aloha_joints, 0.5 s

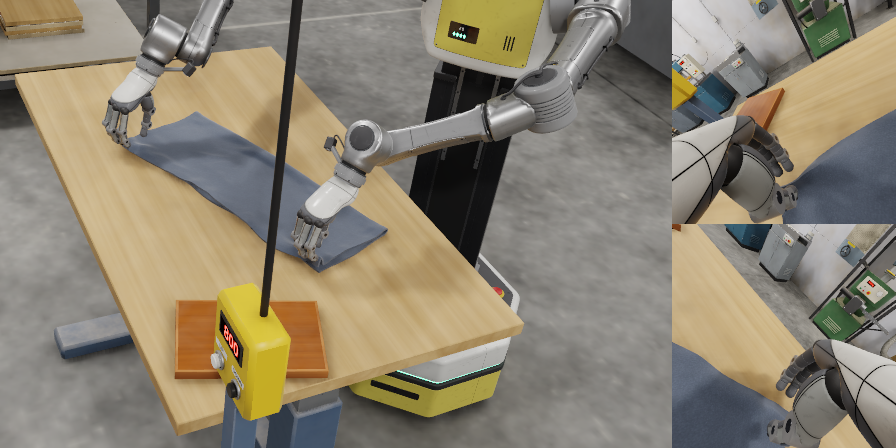R joints -12 75 -5 101 50 -48 43, 488 -678 40, -5 2 -100, 92 -39 -5, 37, tips 14 24 134, 25 78 135, 6 78 136, -11 78 131. L joints 84 10 -101 74 46 -49 85, 685 -189 44, 1 0 -100, -92 40 -1, 19, tips 16 -35 132, 25 -69 134, 6 -72 134, -11 -74 132. Torso joints 728. Camera 2057 150 1143, -79 -17 -59, -30 95 13
[1.470, 0.166, -1.767, 1.295, 0.800, -0.853, 1.476, 0.18, 0.016, -0.035, 0.132, 0.025, -0.069, 0.134, 0.006, -0.072, 0.134, -0.011, -0.074, 0.132, -0.209, 1.314, -0.092, 1.755, 0.865, -0.846, 0.743, 0.36, 0.014, 0.024, 0.134, 0.025, 0.078, 0.135, 0.006, 0.078, 0.136, -0.011, 0.078, 0.131, 0.728]

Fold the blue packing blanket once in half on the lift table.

[1.431, 0.144, -1.776, 1.250, 0.764, -0.832, 1.480, 0.29, 0.015, -0.027, 0.134, 0.025, -0.073, 0.135, 0.007, -0.074, 0.135, -0.011, -0.074, 0.132, -0.183, 1.272, -0.128, 1.719, 0.831, -0.828, 0.732, 0.36, 0.014, 0.025, 0.134, 0.025, 0.078, 0.136, 0.006, 0.077, 0.135, -0.011, 0.078, 0.131, 0.728]
